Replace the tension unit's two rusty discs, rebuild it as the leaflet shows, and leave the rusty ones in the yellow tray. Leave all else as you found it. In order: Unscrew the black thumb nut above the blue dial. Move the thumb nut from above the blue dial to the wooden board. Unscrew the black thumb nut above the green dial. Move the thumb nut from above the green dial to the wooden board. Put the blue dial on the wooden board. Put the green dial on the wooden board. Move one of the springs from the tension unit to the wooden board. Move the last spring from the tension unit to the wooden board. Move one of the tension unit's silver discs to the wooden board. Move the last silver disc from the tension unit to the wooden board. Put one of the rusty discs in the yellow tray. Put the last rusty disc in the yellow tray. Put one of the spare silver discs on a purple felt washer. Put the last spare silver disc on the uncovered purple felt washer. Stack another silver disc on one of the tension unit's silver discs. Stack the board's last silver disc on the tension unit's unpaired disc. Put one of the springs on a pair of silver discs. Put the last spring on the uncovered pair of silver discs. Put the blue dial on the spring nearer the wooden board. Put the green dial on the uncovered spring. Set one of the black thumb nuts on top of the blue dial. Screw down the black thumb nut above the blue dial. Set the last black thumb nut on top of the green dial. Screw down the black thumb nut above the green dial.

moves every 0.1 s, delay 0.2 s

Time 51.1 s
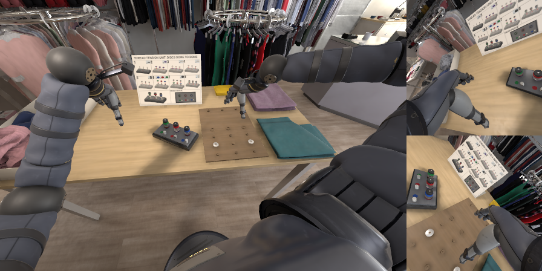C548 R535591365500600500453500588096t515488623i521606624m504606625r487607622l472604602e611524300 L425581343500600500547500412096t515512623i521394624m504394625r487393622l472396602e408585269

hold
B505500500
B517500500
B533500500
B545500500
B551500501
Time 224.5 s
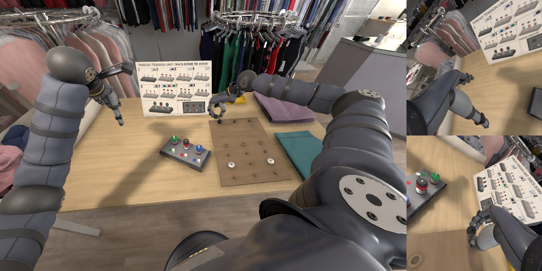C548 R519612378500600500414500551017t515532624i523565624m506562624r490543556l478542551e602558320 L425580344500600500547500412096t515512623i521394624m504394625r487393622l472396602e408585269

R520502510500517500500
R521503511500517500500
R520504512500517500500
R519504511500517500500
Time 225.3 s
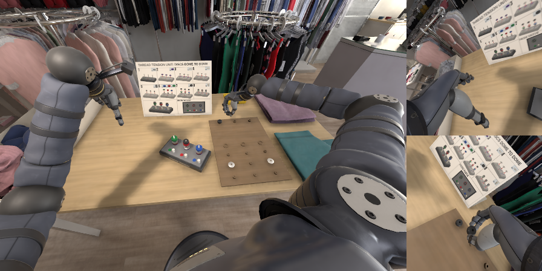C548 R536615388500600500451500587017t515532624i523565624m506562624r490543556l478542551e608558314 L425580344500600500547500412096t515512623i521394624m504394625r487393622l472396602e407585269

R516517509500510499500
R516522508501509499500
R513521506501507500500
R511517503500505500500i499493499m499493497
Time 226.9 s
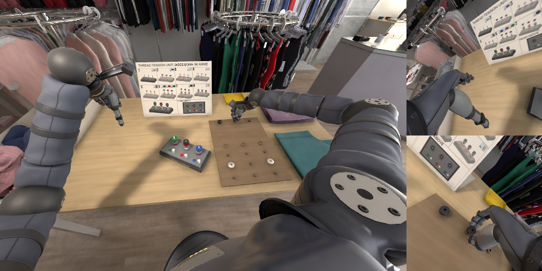C548 R548630394500600500476500597017t516532624i524565625m506562624r490543556l478542551e608562314 L425581344500600500547500412096t515512623i521394624m504394625r487393622l472396602e408586269

R500504500
R500505500
R500504500
hold
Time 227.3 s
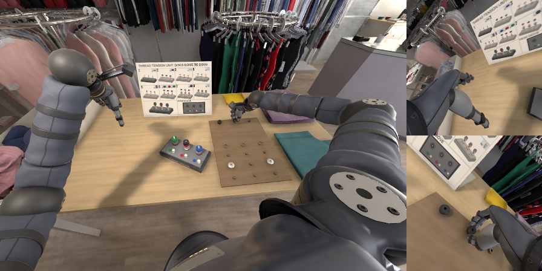C548 R548632394500600500476500597017t516532624i524565625m506563624r490543556l478542551e608562315 L425581344500600500547500412096t515512623i521394624m504394625r487393622l472396602e408586269

hold
Rt500507498i499496499m500497499
Rt500502500i500498500m500499500
Rt500499500i500501500m500501500
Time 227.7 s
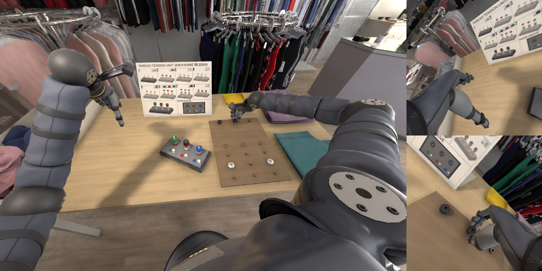C548 R548633394500600500476500597017t516532624i524565625m506563624r490543556l478542551e608562315 L425581344500600500547500412096t515512623i521394624m504394625r487393622l472396602e408586269

Rt500498500i500502500m500502500
Rt500498500i500503500m500503500
hold
Rt500498500r500499502l500499501
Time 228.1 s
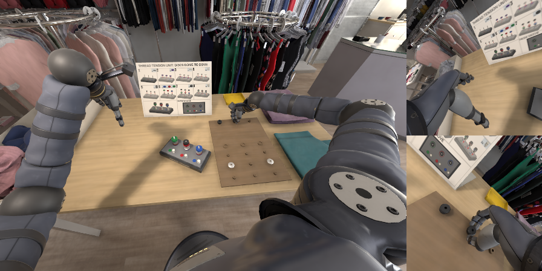C548 R548633394500600500476500597021t516529624i524567626m506564624r490543556l478542551e608562315 L425581344500600500547500412096t515512623i521394624m504394625r487393622l472396602e407586269

Rt500497500m500501500r500498504l500498504
Rt500495500i500502499m500504500r500497505l501497504
Rt500493501i500505500m500507501r500499506l501499505
Rt500495500
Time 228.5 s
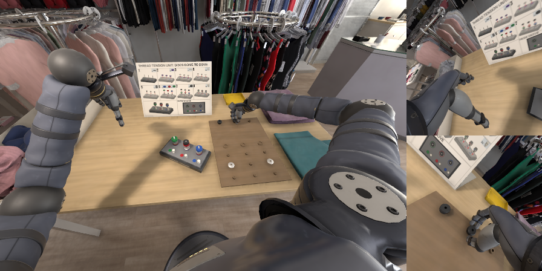C548 R548633394500600500476500597026t515527624i524569626m506567625r490541559l478540553e608562315 L425581344500600500547500412096t515512623i521394624m504394625r487393622l472396602e408586269

Rr500500504l500500503
hold
Rt500499500l500500502
Rt500498500m500501500r500500501
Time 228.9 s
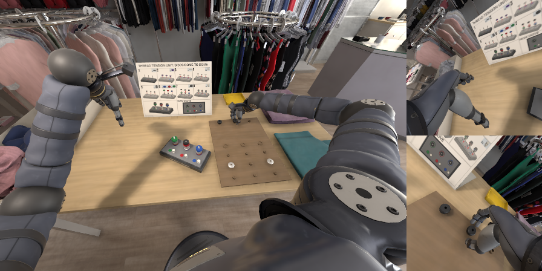C548 R548633394500600500476500597037t515521624i524573626m506573625r490540565l479539558e608562315 L425581344500600500547500412096t515512623i521394624m504394625r487393622l472396602e408586269

R500497500
R500493499t500498500i500502500m500502500
R500490499
R499489500
R499492501
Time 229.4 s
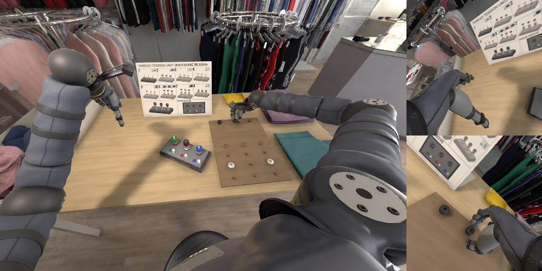C548 R548631394500600500476500597041t515519624i524575626m506575626r490540566l479539559e608562314 L425581344500600500547500412096t515512623i521394624m504394625r487393622l472396602e408586269

hold
hold
hold
R500497498
R499493497
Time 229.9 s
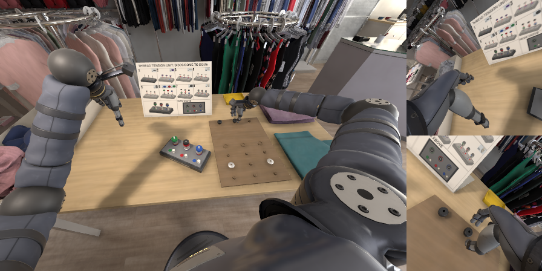C548 R548629394500600500476500597042t515519624i524575626m506575626r490540566l479539559e608561314 L425581344500600500547500412096t515512623i521394624m504394625r487393622l472396602e408586269

R498488497
R497484497
R494478493
R491475488
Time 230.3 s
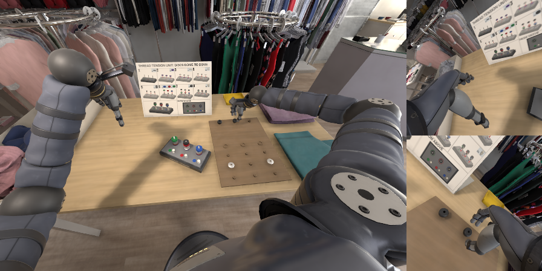C548 R547626394500600500476500597042t515519624i524575626m506575626r490540566l479539559e609561314 L425581344500600500547500412096t515512623i521394624m504394625r487393622l472396602e407586269

R485477482
R480481477
R476489472
R473494469
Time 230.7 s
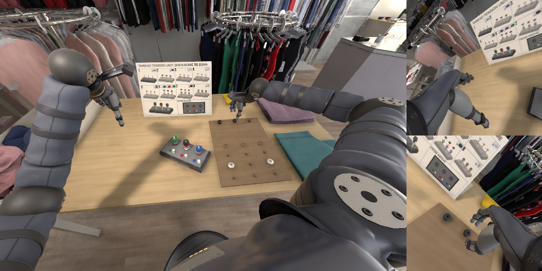C548 R543616389500600500476500597042t515519624i524575626m506575626r490540566l479539559e610559312 L425581344500600500547500412096t515512623i521394624m504394625r487393622l472396602e407586269

R472496468
R472496469
R472497468e491497510 Le500500501
R472497468
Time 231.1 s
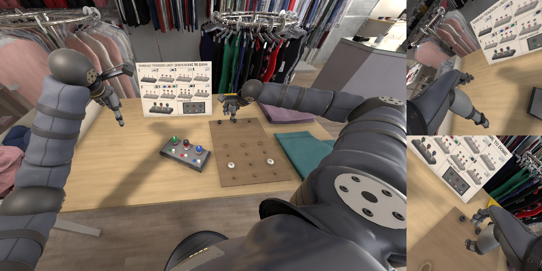C548 R532612375500600500476500597042t515519624i524575626m506575626r490540566l479539559e609559313 L425581344500600500547500412096t515512623i521394624m504394625r487393622l472396602e408586269

R472497469
R473499469
R473500469
R473500469
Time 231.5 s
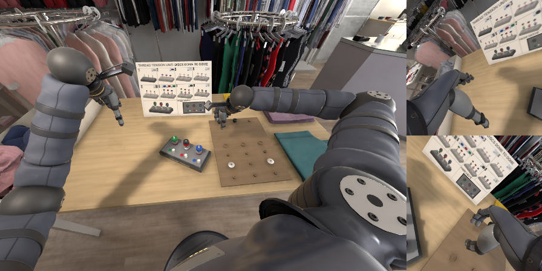C548 R519610361500600500476500597042t515519624i524575626m506575626r490540566l479539559e605558318 L425581344500600500547500412096t515512623i521394624m504394625r487393622l472396602e407585269

R474499469
R476499471e474497518
R480501476e476498515 Le500502501
R484502481
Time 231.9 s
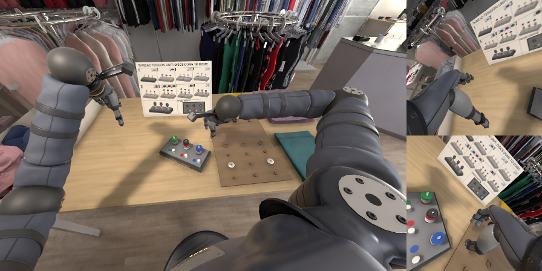C548 R508610347500600500476500597042t515519624i524575626m506575626r490540566l479539559e595559325 L425581344500600500547500412096t515512623i521394624m504394625r487393622l472396602e407585269

R487506485
R490509488t500499500
R492511491
R493511494
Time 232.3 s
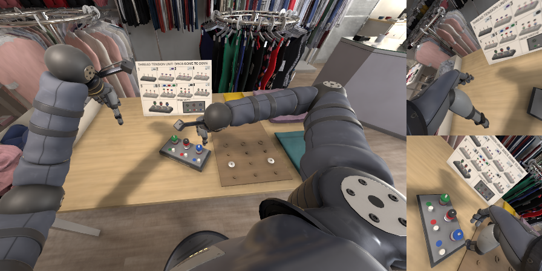C548 R500610338500600500476500597042t515519624i524575626m506575626r490540566l479539559e586558331 L425580344500600500547500412096t515512623i521394624m504394625r487393622l472396602e408584269

R495509496
R497506498
R499503499
hold
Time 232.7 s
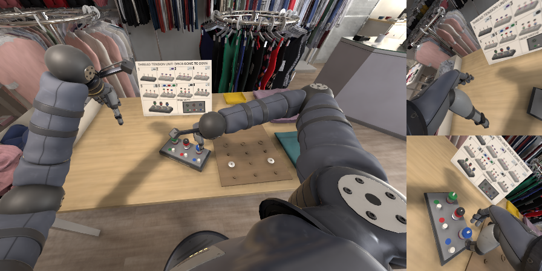C548 R497615335500600500476500597043t515518624i524575626m506575626r490540566l479539559e582561333 L425580344500600500547500412096t515512623i521394624m504394625r487393622l472396602e408584269

hold
hold
R500502500t500501500
R500503500i499499500m500499500
R500505500
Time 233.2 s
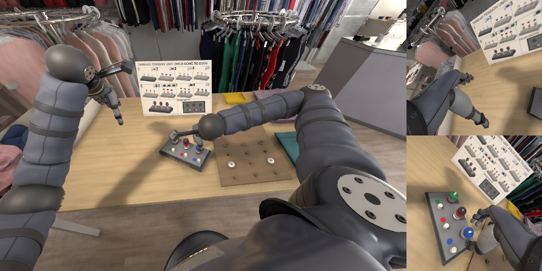C548 R497616335500600500476500597043t515518624i524575626m506575626r490540566l479539559e581561333 L425580344500600500547500412096t515512623i521394624m504394625r487393622l472396602e408584269

R500506500i500499500
R500507500t500505499i500497499m500498499r500500499l500500499
R500507500t500502500i500498500m500498500r499500500l501500500
R500506499t500503500i500498500m500498500
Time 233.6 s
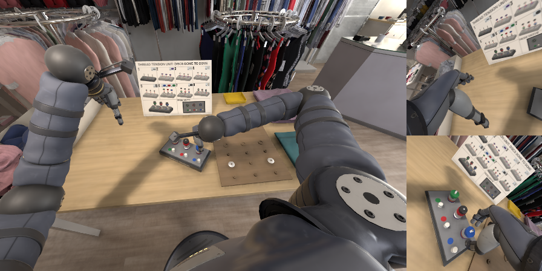C548 R497618335500600500476500597041t515519624i523575626m506574625r490540566l479539559e581562333 L425580344500600500547500412096t515512623i521394624m504394625r487393622l472396602e408584269

R500505499t500498500i500501500m500501500r500500501l500500501
Rt500499500i500501500m501500500
hold
Rt500503500i500496500m500496500
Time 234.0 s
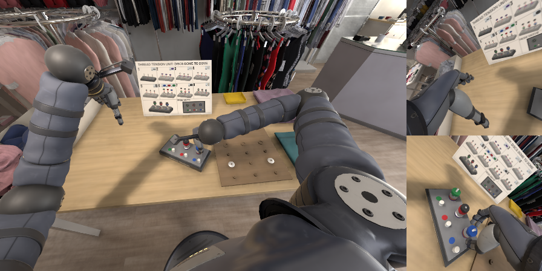C548 R497620335500600500476500597036t515521624i524572625m506573625r490540566l479539560e581564333 L425580344500600500547500412096t515512623i521394624m504394625r487393622l472396602e408584269

Ri500498500m500499500r500500499l500500499
Rt500507499i500496499m500497499r500500497l500500497
Rt500499500i500499500m500499500r500500499l501500500
Rt500503500i500498500m500497500l501500500
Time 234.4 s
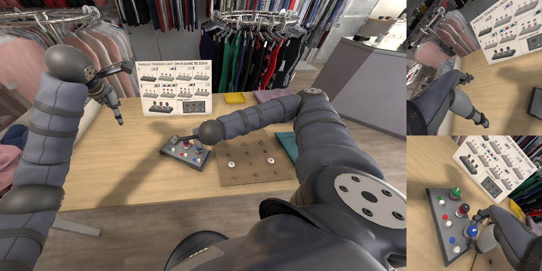C548 R497621335500600500476500597033t515523624i524571625m506571625r490540566l478539559e581564333 L425580344500600500547500412096t515512623i521394624m504394625r487393622l472396602e408584269

Rt500499501i500500501m500500501r500500502l500500501
Rt500502500i500499500m500499500r500500501
Rt500501500i500497500m500497500l500500501
Rt500502500i500498500m500498500
Rt500506499i500497499m500497499r500500498l500500498
Rt500499500i500499500m500499500r500500501l500499500
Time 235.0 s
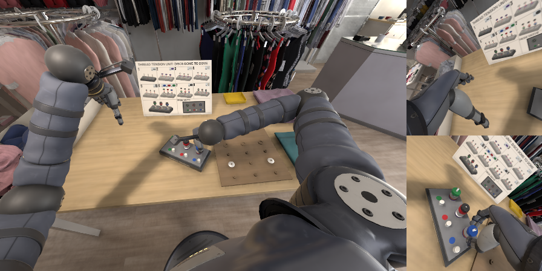C548 R497621335500600500476500597028t515526624i523568625m506568625r490540566l479539559e581564333 L425580344500600500547500412096t515512623i521394624m504394625r487393622l472396602e408584269

Rt500503499i500497499m500497499r500500499l500500499
Rt501507499i500496499m500496499r500500497l501501498
R500500500r500500497l501501497
Rr500500497
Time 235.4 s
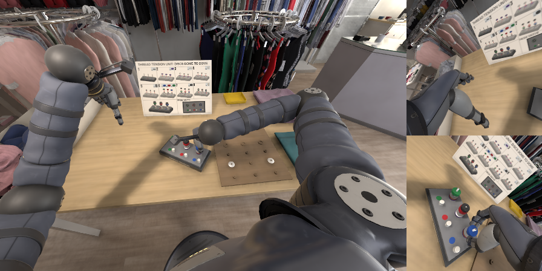C548 R497621335500600500476500597024t515527624i524566625m506566625r490540566l479539559e581564333 L425580344500600500547500412096t515512623i521394624m504394625r487393622l472396602e408584269

Ri499496500m500496499r500500497l500500498
Rl500500498
Rt500507498i499495499r500500497l500500498
Rt500506499i500496499l500501498
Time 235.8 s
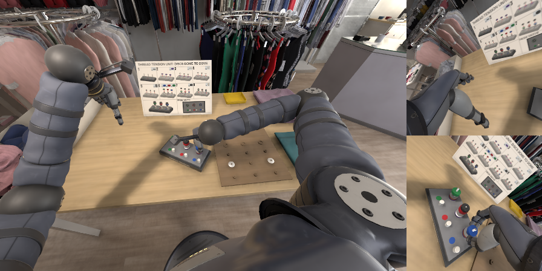C548 R497621335500600500476500597022t515528624i524565625m507565625r490540562l479540556e581564333 L425580344500600500547500412096t515512623i521394624m504394625r487393622l472396602e408584269

Rt500503499i500498499m500498499r500501498
R500498500t500502500m500498500r500502500l500501500
R500496500i500499500m500499500r500501502l500500502
R500494500l500499502
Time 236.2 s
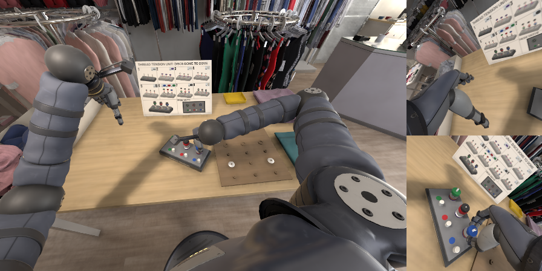C548 R497621335500600500476500597022t515527624i524565625m507565625r490540559l479541553e581564333 L425580344500600500547500412096t515512623i521394624m504394625r487393622l472396602e408584269

R499493499
R499492499t500502499r500500501l500499501
R500492500r500500502l501500501
R500493500t500501500l501500502
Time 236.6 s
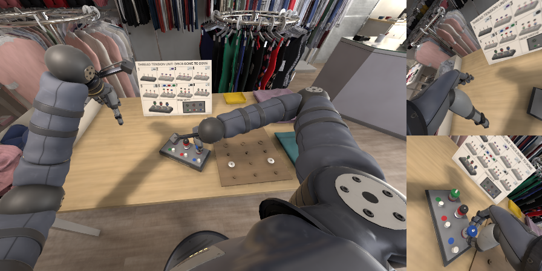C548 R497618335500600500476500597023t515527624i524565626m507565625r490541561l478540555e581563333 L425580344500600500547500412096t515512623i521394624m504394625r487393622l472396602e408584269

R499493500r500499502
R499493500t500503500
R500495500
R501497500t501502500
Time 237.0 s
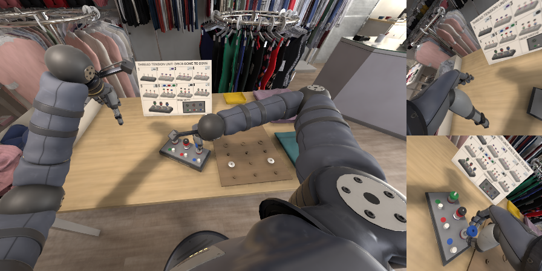C548 R497615335500600500476500597024t515526624i524565626m507565625r490541563l479540557e581562333 L425580344500600500547500412096t515512623i521394624m504394625r487393622l472396602e408584269

Ri499499500
R500500500
Rm500499500l500500501
Rt500501499r500500501
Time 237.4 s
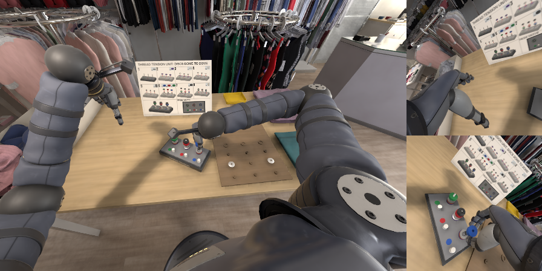C548 R497614335500600500476500597024t515526625i524565626m507565625r490540563l479540557e581561333 L425580344500600500547500412096t515512623i521394624m504394625r487393622l472396602e408584269

R500498500
R501495500
R506493502e507493497
R511494505t499502500e514492494
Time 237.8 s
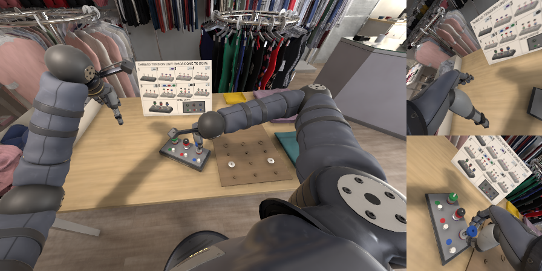C548 R497613335500600500476500597024t516526624i523565626m507565626r490540564l479540558e581561333 L425580344500600500547500412096t515512623i521394624m504394625r487393622l472396602e408584269

R517497508t499503500
R523502509
R529504512
R532506515t501502500
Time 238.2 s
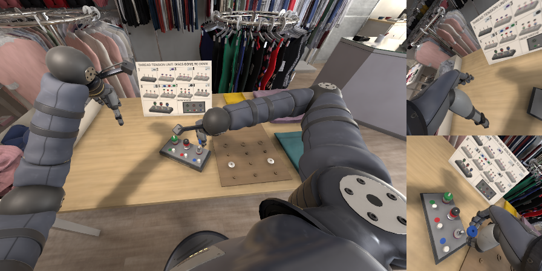C548 R501612338500600500476500597024t515526624i523565626m507565626r490540564l479540558e587559330 L425580344500600500547500412096t515512623i521394624m504394625r487393622l472396602e408585269

R532509516
R531512515
R527515513t500501499
R523518510i500500499
